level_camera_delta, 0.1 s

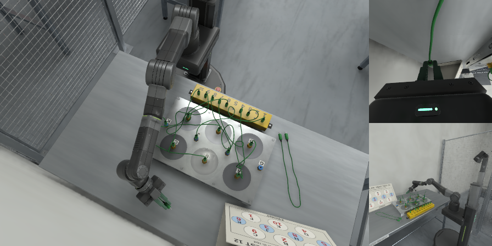R -78 1138 107, 59 65 -49, 64 0 77, 12. Base. Camera 1195, 0 93 38, 100 0 0

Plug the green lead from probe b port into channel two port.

R502485502499500500488 B500500500
